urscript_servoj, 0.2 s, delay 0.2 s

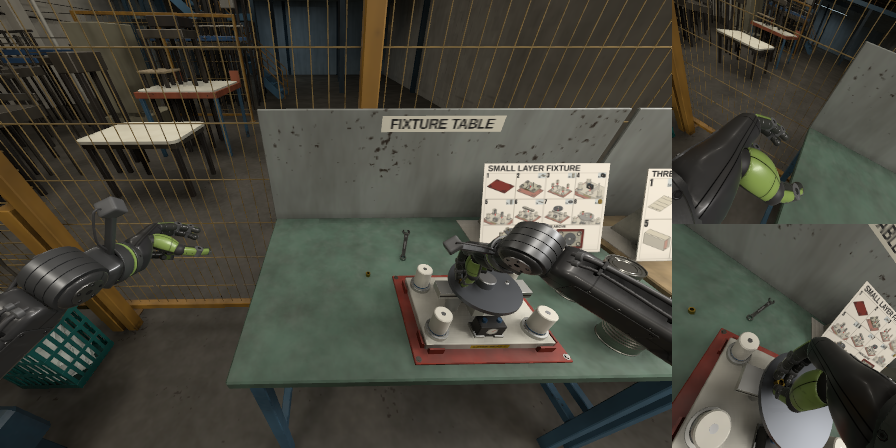R joints 53 62 -49 118 47 -83 56, 488 -300 141, 0 -1 -100, 98 -18 0, 4, tips 16 38 124, 24 57 125, 6 57 125, -10 41 57, -22 41 52. L joints 14 63 -4 125 42 -59 100, 517 304 233, 54 -61 -57, -74 -67 1, 63, tips 15 -8 124, 24 -86 126, 6 -86 125, -10 -40 66, -21 -39 59. Torso joints 439. Base. Camera 108 0 584, 80 0 -59, 0 -100 0
servoj([0.9238, 1.0908, -0.8588, 2.0543, 0.8235, -1.4512, 0.9848]) # right
rq_move(244) # right
set_thumb([0.016, 0.038, 0.124]) # right
set_index([0.024, 0.057, 0.125]) # right
set_middle([0.006, 0.057, 0.125]) # right
set_ring([-0.010, 0.041, 0.057]) # right
set_little([-0.022, 0.041, 0.052]) # right
servoj([0.2500, 1.0985, -0.0726, 2.1757, 0.7385, -1.0272, 1.7425]) # left
rq_move(87) # left
set_thumb([0.015, -0.008, 0.124]) # left
set_index([0.024, -0.086, 0.126]) # left
set_middle([0.006, -0.086, 0.125]) # left
set_ring([-0.010, -0.040, 0.066]) # left
set_little([-0.021, -0.039, 0.059]) # left
set_torso([0.439])
set_base([0.000, 0.000, 0.0000])

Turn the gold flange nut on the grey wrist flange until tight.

servoj([0.9516, 0.9600, -0.8713, 2.0438, 0.6721, -1.7542, 1.3167]) # right
rq_move(226) # right
set_thumb([0.016, 0.034, 0.124]) # right
set_index([0.024, 0.062, 0.125]) # right
set_middle([0.005, 0.062, 0.125]) # right
set_ring([-0.010, 0.041, 0.058]) # right
set_little([-0.021, 0.041, 0.052]) # right
servoj([0.2459, 1.1002, -0.0683, 2.1811, 0.7378, -1.0282, 1.7454]) # left
rq_move(86) # left
set_middle([0.006, -0.085, 0.125]) # left
